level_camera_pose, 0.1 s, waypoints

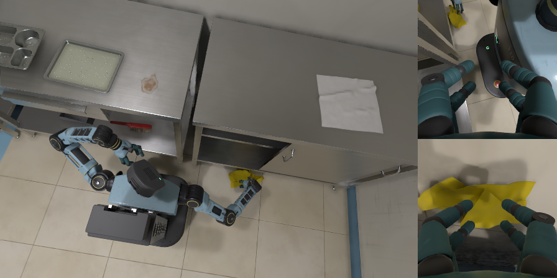R 436 1738 307, -4 96 27, -99 -1 -12, 39, tips 18 -28 131, 19 28 131, -19 28 131, -19 -28 131. L -251 1171 319, 53 82 -24, -41 0 -91, 36, tips 19 26 131, 19 -26 131, -19 -26 131, -19 26 131. Camera 1822, 9 93 35, 100 -9 0
R609935327496596527401499488039t500500500i500500500m500500500r500500500 L437793330553582476459500409036t500500500i500500500m500500500r500500500

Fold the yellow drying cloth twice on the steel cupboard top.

R609936333493594534402499482039t500501500
